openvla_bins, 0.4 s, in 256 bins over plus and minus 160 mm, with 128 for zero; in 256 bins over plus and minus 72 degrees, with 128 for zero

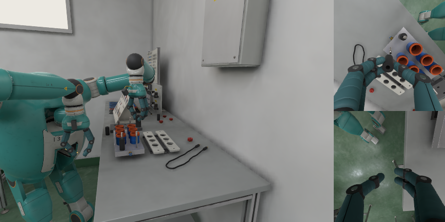R -326 153 657, 1 98 22, 95 -7 30, 21, tips 0 -19 146, 12 19 147, -12 18 147. L -128 25 778, 1 98 21, -84 -10 54, 14, tips 0 15 145, 12 -17 146, -12 -15 146. Base. Camera 390, 2 -98 -22

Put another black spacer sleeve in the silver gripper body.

128 128 128 128 128 128 42 128 128 128 128 128 128 128 128 128 125 131 126 128 135 130 0 128 128 128 128 128 128 128 128 128 128 128 128
